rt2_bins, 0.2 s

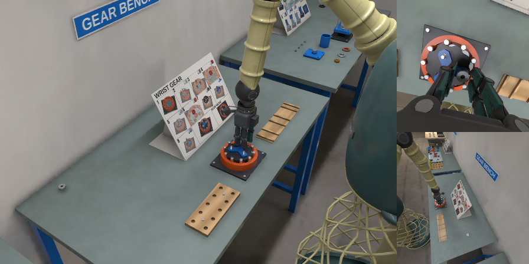R 537 -167 85, -1 -1 -100, -36 -93 1, 35. Base. Camera 455 971 1019, 18 -76 -62, -98 -22 -1

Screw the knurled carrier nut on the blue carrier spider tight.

0 128 128 128 128 128 128 255 128 128 128
